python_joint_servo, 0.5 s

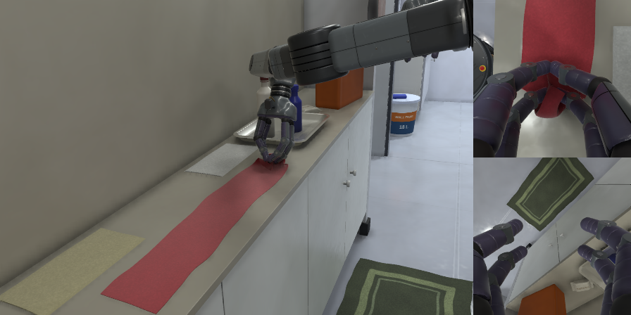R joints 95 30 -83 97 96 -99 -23, 644 -40 1124, 0 0 -100, 0 100 0, 79, tips 22 -49 176, 22 49 176, -22 49 176, -22 -49 176. L joints 70 50 -78 61 -116 104 54, 617 468 881, -34 33 -88, 71 71 0, 0, tips 22 4 177, 22 -9 177, -22 -9 176, -22 10 176. Torso joints 676. Camera -434 884 1320, 89 -26 -36, -31 -95 -7
right.servo_j([1.666, 0.532, -1.452, 1.686, 1.672, -1.727, -0.404])
right.gripper.move(0.079)
right.move_thumb(0.022, -0.049, 0.176)
right.move_index(0.022, 0.049, 0.176)
right.move_middle(-0.022, 0.049, 0.176)
right.move_ring(-0.022, -0.049, 0.176)
left.servo_j([1.218, 0.881, -1.359, 1.065, -2.018, 1.817, 0.944])
left.gripper.move(0.000)
left.move_thumb(0.022, 0.004, 0.177)
left.move_index(0.022, -0.009, 0.177)
left.move_middle(-0.022, -0.009, 0.176)
left.move_ring(-0.022, 0.010, 0.176)
torso.move(0.676)

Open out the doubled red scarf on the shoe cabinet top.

right.gripper.move(0.080)
right.move_thumb(0.022, -0.050, 0.176)
right.move_index(0.022, 0.050, 0.176)
right.move_middle(-0.022, 0.050, 0.176)
right.move_ring(-0.022, -0.050, 0.176)
left.servo_j([1.222, 0.861, -1.360, 1.043, -2.021, 1.818, 0.941])
left.gripper.move(0.019)
left.move_thumb(0.022, 0.021, 0.176)
left.move_index(0.022, -0.021, 0.175)
left.move_middle(-0.022, -0.021, 0.175)
left.move_ring(-0.022, 0.021, 0.175)
